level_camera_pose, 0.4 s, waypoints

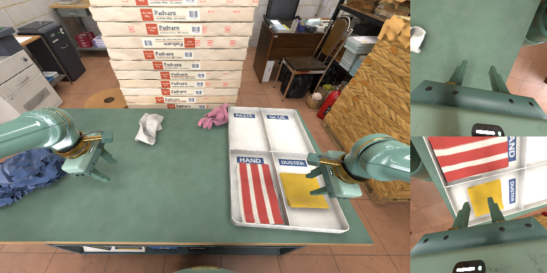R 327 472 232, -8 98 21, 5 -20 98, 40. L -302 457 273, 18 98 8, 0 8 -100, 50. Base. Head 0 48. Camera 1459, 0 74 67, 100 0 0
R582618308492598521505480598040 L424614318518598508500508400050 B500500500 E500500

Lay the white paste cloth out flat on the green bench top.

R581617309492598518505482598040 L425614318
